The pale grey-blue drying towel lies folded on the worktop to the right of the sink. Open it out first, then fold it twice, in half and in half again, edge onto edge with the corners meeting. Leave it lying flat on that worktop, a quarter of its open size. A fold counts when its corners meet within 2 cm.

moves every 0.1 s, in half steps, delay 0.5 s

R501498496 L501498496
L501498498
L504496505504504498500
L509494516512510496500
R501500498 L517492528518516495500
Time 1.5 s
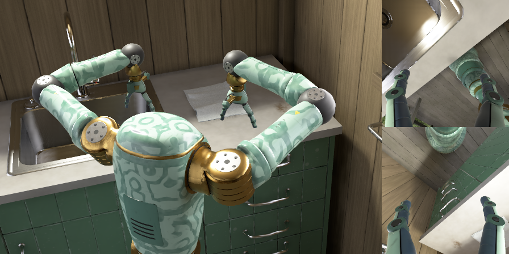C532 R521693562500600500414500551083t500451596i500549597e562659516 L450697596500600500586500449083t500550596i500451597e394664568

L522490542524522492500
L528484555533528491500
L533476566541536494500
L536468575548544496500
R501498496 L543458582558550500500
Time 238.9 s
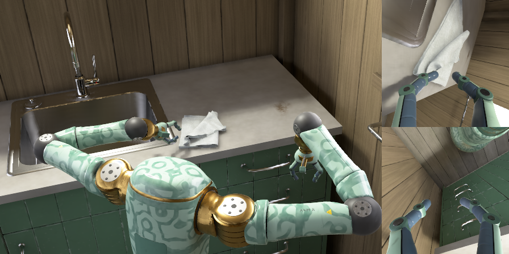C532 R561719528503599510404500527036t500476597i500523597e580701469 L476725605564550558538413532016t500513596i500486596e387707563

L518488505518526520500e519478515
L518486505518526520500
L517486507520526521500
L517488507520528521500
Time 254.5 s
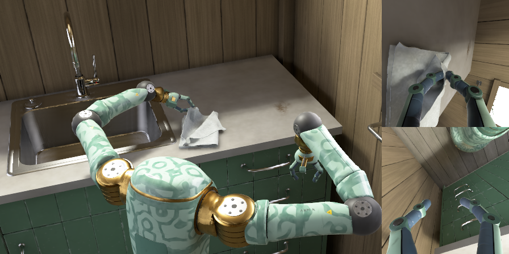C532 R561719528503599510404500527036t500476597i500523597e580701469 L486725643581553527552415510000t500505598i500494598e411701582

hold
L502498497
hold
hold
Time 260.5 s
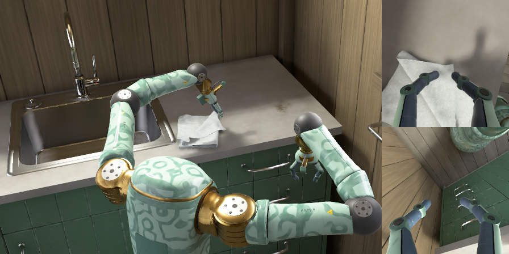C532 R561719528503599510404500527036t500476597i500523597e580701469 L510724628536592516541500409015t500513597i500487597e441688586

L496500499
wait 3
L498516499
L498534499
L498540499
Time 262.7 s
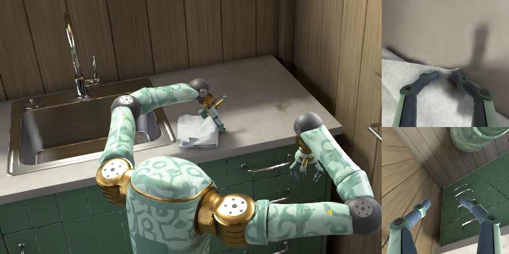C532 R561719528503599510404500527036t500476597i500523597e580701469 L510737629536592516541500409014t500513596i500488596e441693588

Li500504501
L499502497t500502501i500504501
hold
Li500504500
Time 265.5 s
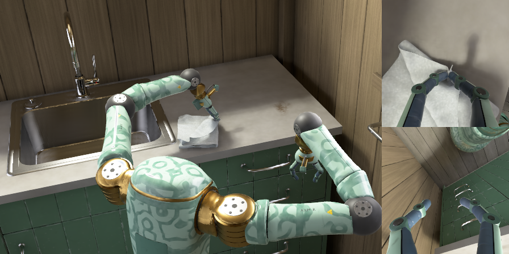C532 R561719528503599510404500527036t500476597i500523597e580701469 L505728631543589513551488415000t500509596i500498597e436692587

L478478507485474480500
L480478508485476480500
L479480510482476480500
L479486510482474480500
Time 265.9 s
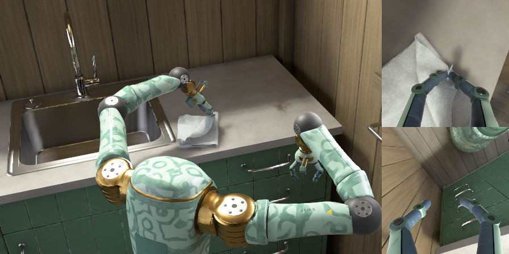C532 R561719528503599510404500527036t500476597i500523597e580701469 L501726633553584511563470428000t500509596i500498597e430693587

L478490507483474482500e478500493
Re499494502 L478496507483476482500
L479502510482476480500
L479506510482474480500
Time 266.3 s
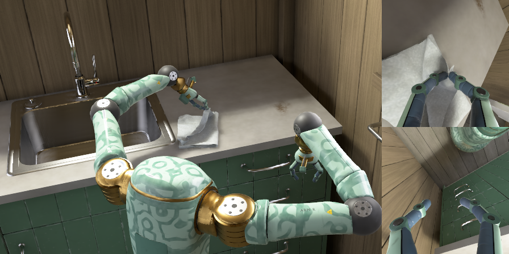C532 R561719528503599510404500527036t500476597i500523597e580701469 L497722635563577511569452446000t500509596i500499597e425694586

L480506508483474482500
L483508508483476482500
L484514509485476480500
L484516509483474479500
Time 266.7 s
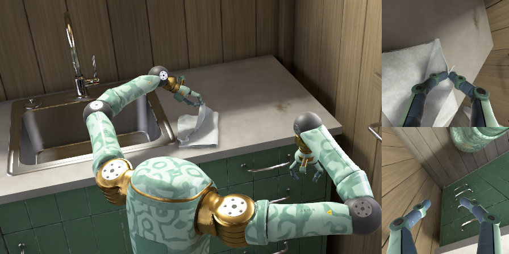C532 R561719528503599510404500527036t500476597i500523597e579700469 L492719638572568514569434469000t500509596i500499597e419696585

L484516509482474480500
L487516508483476482500
L488516507485478483500
L491510503491486489500
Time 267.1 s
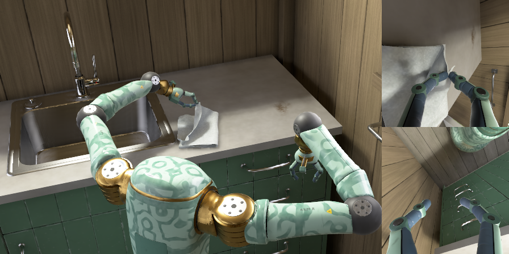C532 R561719528503599510404500527036t500476597i500523597e579700469 L489721641577561519564424489000t500509596i500499597e415698584

hold
hold
L501496498500500500500
hold
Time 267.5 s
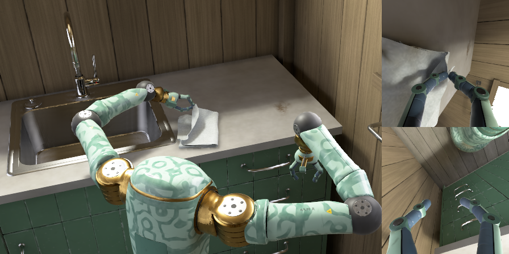C532 R561719528503599510404500527036t500476597i500523597e579700469 L486725643581552527552415510000t500509596i500499597e411701582

L499498497
hold
L492506502
L484512506
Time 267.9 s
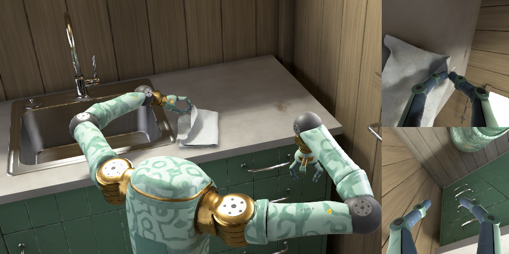C532 R561719528503599510404500527036t500476597i500523597e579700469 L485726644582550530547413517000t500509596i500499597e410702582

L480514508
L481516507
L480516508
L483514508
L489508505
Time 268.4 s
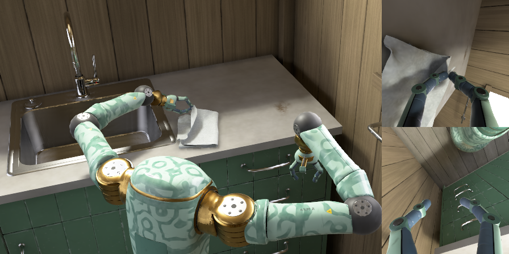C532 R561719528503599510404500527036t500476597i500523597e579700469 L484727645582550530547413517000t500509596i500499597e409703582

L496502499
hold
hold
hold
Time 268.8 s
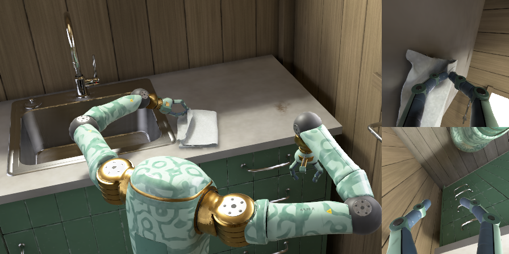C532 R561719528503599510404500527036t500476597i500523597e579700469 L481730647582550530547413517000t500509596i500499597e409705582

hold
hold
L502496497
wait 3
Lt500495498i500507496
Lt500499499i500499498
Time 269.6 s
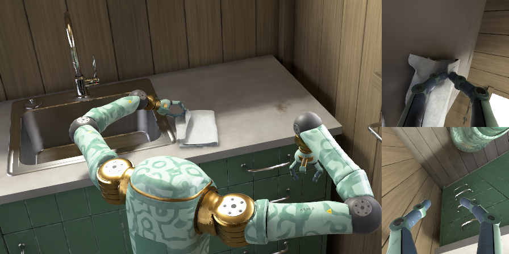C532 R561719528503599510404500527036t500476597i500523597e579700469 L479732647582550530547413517000t500509596i500499597e409706582

Lt500503500i500492500
Lt500504500i500489500
Lt500505501i500490501
Lt500503500
Lt500501500i500497500
Li500499500
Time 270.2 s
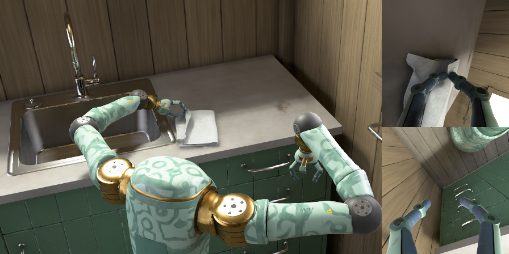C532 R561719528503599510404500527036t500476597i500523597e579700469 L480732647582550530547413517000t500509596i500497596e409706582

L494496498
L481492499
L475484498
L478474497
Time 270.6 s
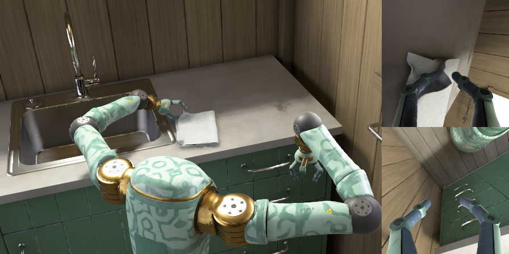C532 R561719528503599510404500527036t500476597i500523597e579700469 L480732647582550530547413517015t500513596i500487597e409706582

L484462499
L488452499
L492458497
L497478498
hold
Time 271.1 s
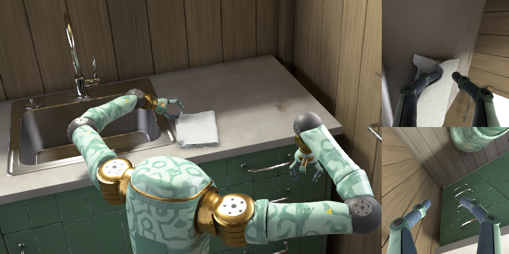C532 R561719528503599510404500527036t500476597i500523597e579700469 L476730647582550530547413517015t500513596i500487597e407705581

hold
L499498497
L499500502494496498500
L500504510481488492500
